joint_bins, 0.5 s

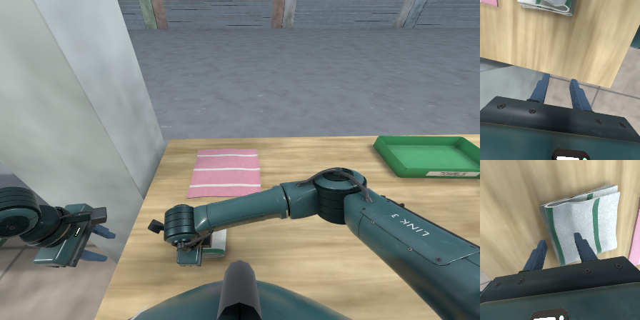R joints 67 -5 -102 90 -125 82 11, 347 114 839, 21 1 -98, 98 -1 21, 54. L joints 78 92 -101 134 73 -60 -46, 314 324 922, 17 -15 -97, -98 -1 -18, 40. Torso joints 446. Base. Head 0 42. Camera 113 0 1381, 74 0 -67, 0 -100 0

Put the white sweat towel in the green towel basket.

124 128 125 123 125 123 127 125 128 128 128 128 128 128 128 93 128 128 128 128 128 128
